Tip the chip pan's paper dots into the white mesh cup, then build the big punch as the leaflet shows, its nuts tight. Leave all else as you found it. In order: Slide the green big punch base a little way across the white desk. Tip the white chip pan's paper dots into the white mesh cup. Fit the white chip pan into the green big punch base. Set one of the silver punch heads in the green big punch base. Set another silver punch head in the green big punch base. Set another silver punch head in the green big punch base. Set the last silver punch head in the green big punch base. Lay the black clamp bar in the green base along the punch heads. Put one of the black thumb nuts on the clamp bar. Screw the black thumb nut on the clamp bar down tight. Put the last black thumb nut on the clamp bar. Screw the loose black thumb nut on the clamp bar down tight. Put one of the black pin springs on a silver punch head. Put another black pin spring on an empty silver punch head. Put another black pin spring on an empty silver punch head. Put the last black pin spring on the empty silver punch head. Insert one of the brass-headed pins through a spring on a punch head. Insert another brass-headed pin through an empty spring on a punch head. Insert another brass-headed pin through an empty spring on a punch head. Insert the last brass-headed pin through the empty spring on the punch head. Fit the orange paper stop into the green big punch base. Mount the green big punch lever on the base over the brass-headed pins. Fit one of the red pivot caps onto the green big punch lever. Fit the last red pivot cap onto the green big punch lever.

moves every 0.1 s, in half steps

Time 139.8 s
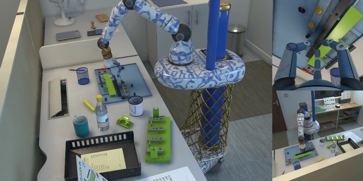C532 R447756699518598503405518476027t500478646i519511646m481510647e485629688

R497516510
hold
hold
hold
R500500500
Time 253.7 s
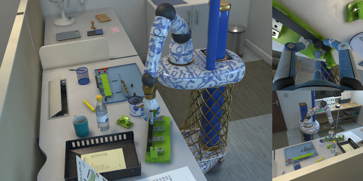C532 R504757579500600500494500600035t500475647i523513646m478513646e527622609

R501466502e504476519
R500468500
R498484501
hold
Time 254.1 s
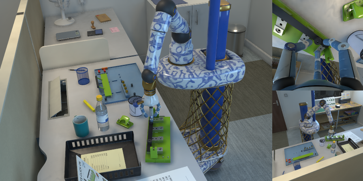C532 R504752579500600500494500600035t500475647i523513646m478513646e528618612

R500500500
hold
R495494504t500501500i499500500
R488482514t500505498i495497498m505497498
R472472530t500502500i499499500m501499500
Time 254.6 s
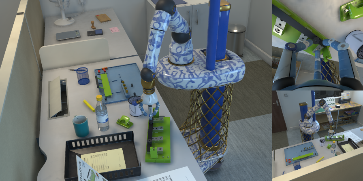C532 R502749581500600500494500600030t500477646i521512646m480512646e527617613

R454464549t500504501i497498501m503498501
R437470566t500503501i498499501m502499501
R427482580t500505500i496498500m504498500
R422494584t500502499i498499499m502499499
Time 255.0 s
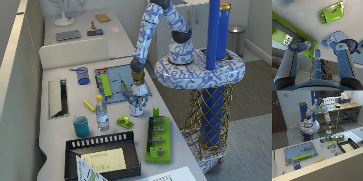C532 R488744596500600500494500600024t500481647i518510646m482510646e521612623

R421498585t500505498i493496497m507496497
R421500585t500501500i499499500m501499500
R419500586500500500500t500503499i497498499m503498499
R419500586t500508497i491495496m509495496
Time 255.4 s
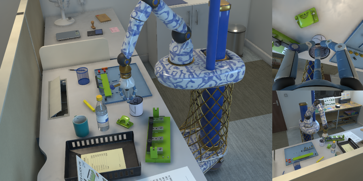C532 R471744614500600500494500600016t500484645i515508645m486508645e510612633

R419500586t500499501i500501501m500500501
R421500585t500501499i497499499m502499499
R419500586t500494502i505503503m495503503
R418500584e455518557
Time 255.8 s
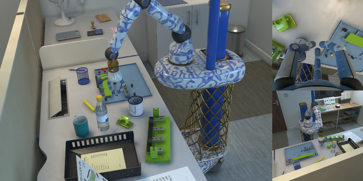C532 R453744633500600500494500600014t500484645i513508645m487507645e500615643

R422500584e457522556
R426508579t500499501
R437524566
R452540550
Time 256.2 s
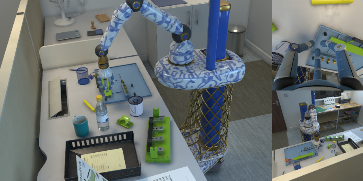C532 R439748649500600500494500600019t500482647i515509646m485509646e490621654

R465554538
R476552525
R486538515
R494522509
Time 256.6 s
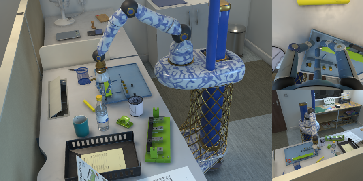C532 R434757654500600500494500600019t500482647i515509646m485509646e483629657

R498508504
hold
R500500500
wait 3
R502510499
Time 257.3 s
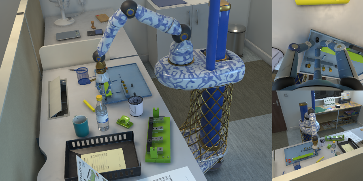C532 R434758654500600500494500600019t500482647i515509646m485509646e483630657

R503524498
R503538498499498498500
R502542499
R500536500500500500500
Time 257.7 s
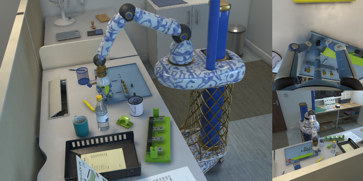C532 R434765653501600500494500600019t500482647i515509646m485509646e480635657

R500522500
hold
R500502500
hold
hold
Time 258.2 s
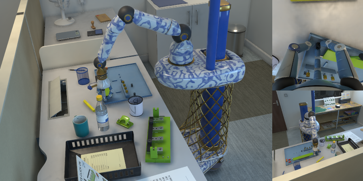C532 R434768653500600500494500600019t500482647i515509646m485509646e479638656

Rt500503500i498499500m502499500
Rt500505500i496498500m504498500
Rt500505500
Rt500505500i496498500m504498500
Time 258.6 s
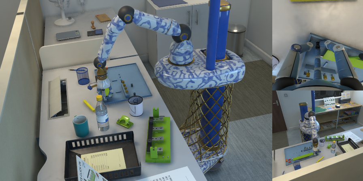C532 R434768653500600500494500600012t500487647i512507647m488507647e479637656

Rt500505500i496497500m504498500
Rt500503498i497498498m503498498
Rt500504497i494497496m506496496
hold
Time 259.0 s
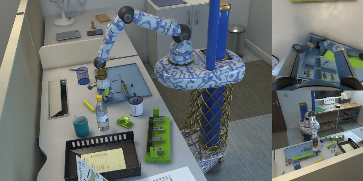C532 R434768653500600500494500600009t500488646i511507646m489507646e479637656

Ri495497497m505497497
hold
hold
hold
R500488500
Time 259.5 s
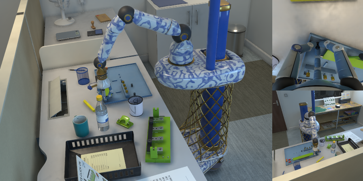C532 R434768653500600500494500600009t500488646i511506646m488507646e479637656

R500476500
R500466500
R501462502
R500474500
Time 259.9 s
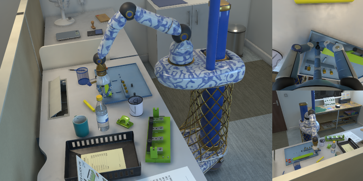C532 R434761654500600500494500600009t500488646i511506646m488507646e481633657

hold
hold
hold
hold
R500480500
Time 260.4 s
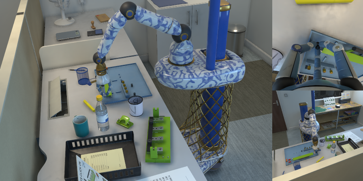C532 R434761653500600500494500600009t500488646i511506646m488507646e482632656

R502458499500498500500
R511442485500492500500
R523438464500482500500
R541456433500466500500
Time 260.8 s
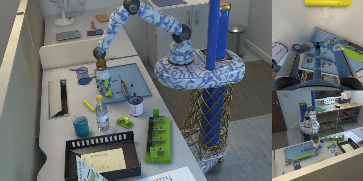C532 R437750650500600500487500599009t500488646i511506646m488507646e488624655

R554480408499452498500
R561494396500446497500
R563498392502446499500
R565500393500444500500i496498498e525490457
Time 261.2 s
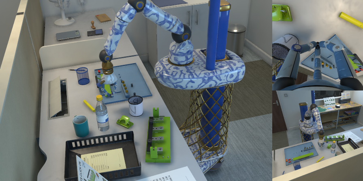C532 R449747629500600501452500588009t500488646i511506646m488507646e494619646

R567500392499444498500e523494461
R567500392499444498500
R564500391499444498500
R564500391499444498500
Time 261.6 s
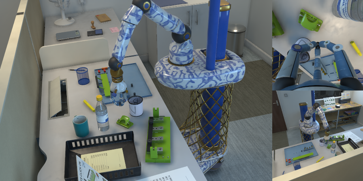C532 R463747605500600500420500560009t500488646i511507646m488507646e500619636

R565500393499446498500
R565500393499444498500
R563498392500444500500
R566500390498444501500
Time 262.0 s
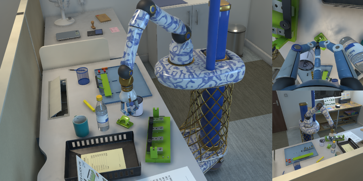C532 R477747582501600501403500523009t500488646i511507646m488507646e505621625

R566500390497444500500
R565500393499444498500
R564498391500444500500e517536453
R566500390498444501500
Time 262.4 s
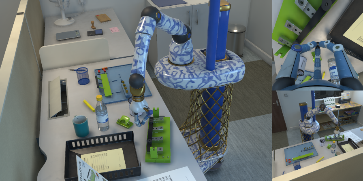C532 R491747559500600501402501482009t500488646i511507646m488507646e510628614

R566500390497444500500
R565500393499444498500
R562502395499448498500
R552516415498456501500
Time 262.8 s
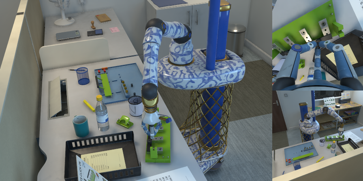C532 R505747536501600501417501444009t500488646i511507646m488507646e515640602

R537530439498468501500
R521534465497482500500
R508532487497494500500
R500518500
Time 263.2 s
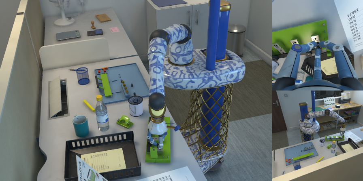C532 R511754527500600501427501432009t500488646i511507646m488507646e518650597

hold
hold
hold
hold
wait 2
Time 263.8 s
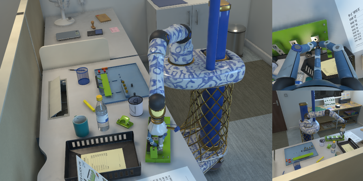C532 R511755527500600500427500432009t500488646i511507646m488507646e518650597

R508502504500496500500
R516504508500492500500
R512502506
R504500502500496500500
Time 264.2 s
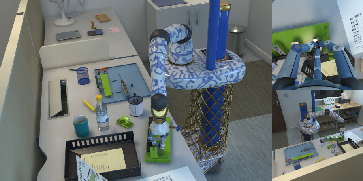C532 R513755528500600500429500429009t500488646i511507646m488507646e519649597

Rt500503499i495499498m506497497
hold
hold
R501502502503500510500
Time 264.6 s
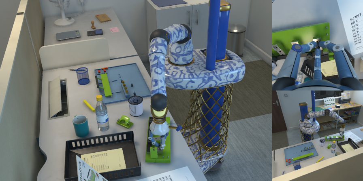C532 R512755528499600501430500429009t500488646i511507646m488507646e519649597

R502504503505500521500
R502504503507500527500
R502504503506498525500
R501506502505498516500
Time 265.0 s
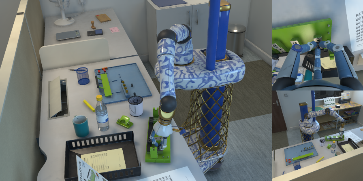C532 R513757529483598505431491428009t500488646i511507646m488507646e527649593

R500506500
R500506500
hold
R503502500
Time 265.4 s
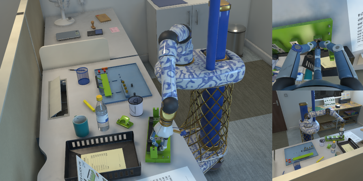C532 R512758529481598506431491428009t500488646i511507646m488507646e529650592

R504502499
R504502499498500497500
R502500499496500491500
R496502501496500481500
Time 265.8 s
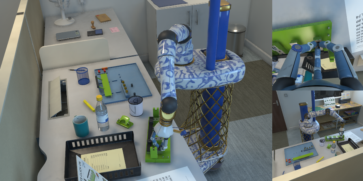C532 R513758529486599504431493428009t500488647i511507646m488507646e528649593

R491502504494500475500
R491502504494500478500
R494502502495500486500
R496502501498500494500
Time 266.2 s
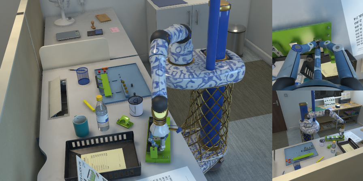C532 R512759529499600500431499428009t500488647i511507646m488507646e519650596

hold
hold
hold
R502500499
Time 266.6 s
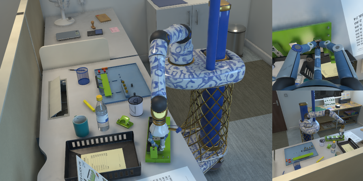C532 R512759529499600500431499428009t500488647i511507646m489507646e519650596

R503500498i496498498
R503500498
hold
hold
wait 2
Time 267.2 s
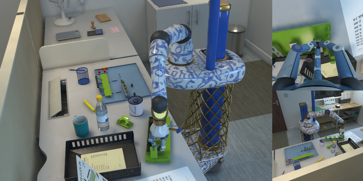C532 R513759529499600500431499428009t500488647i511507646m489507646e519651596

Ri497499499m505498498
Rt500501499i499499499m502499499
Rt500499500i501500500m499500500
Ri501501500m499500500
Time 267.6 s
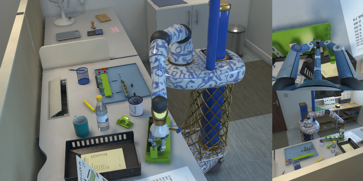C532 R513759529499600500431499428012t500487647i513507646m487507646e519651596

Rt500498500i501501500m498501500
Rt500497500i502502500m498501500
Rt500494500i504503500m496503500
Rt500493500i505503500m495503500
Rt500495500
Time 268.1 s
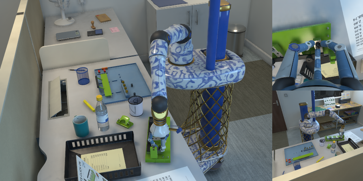C532 R513759529499600500431499428021t500481647i516510646m484510646e519651596

hold
hold
R500494500
R500488500
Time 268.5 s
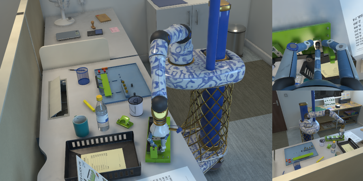C532 R513758529499600500431499428026t500479647i518511646m482511646e519650596

R501480502
R501472502
R500478500
hold
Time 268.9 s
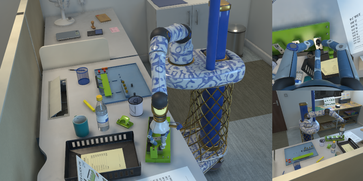C532 R513754529499600500431499428026t500479647i518511646m482511646e519647597

hold
hold
R498486514502504499500t500502500i499499500m501499500
R492474530500506500500t500503499i497498499m503498499
R485464561500512500500t500502500i499499500m501499500e478438541
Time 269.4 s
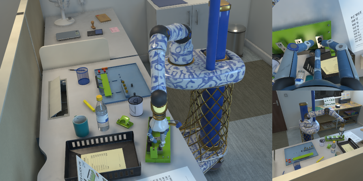C532 R512752531499600500429500429025t500480647i518511646m482511646e519643599

R479464587500516500500t500502499i499499499m502499499e476424555
R473476609499520498500t500504499i496497498m505497498
R471490620502524499500t500500501i500500501m501500500
R471496623502524499500t500502499i497498499m503498499
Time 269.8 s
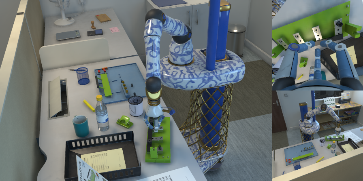C532 R507746553499600499420499441017t500483646i514508645m486508645e514627612

R470498621502524499500t500499501i501501502m499501502
R469500624502524499500
R469500624502524499500i501501501
R471498623502524499500
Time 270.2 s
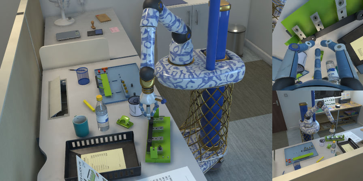C532 R500746579499600499410499455019t500482647i515509647m485509647e512616624

R472498624502524499500
R471500623502524499500
R471500623502524499500
R469500624502524499500
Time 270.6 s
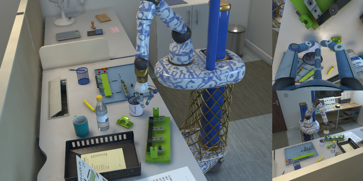C532 R494746605500600499404499472019t500482647i515509647m485509647e510610637

R471500623502524499500
R471500620503524500500
R470498621503524500500
R471500623502524499500
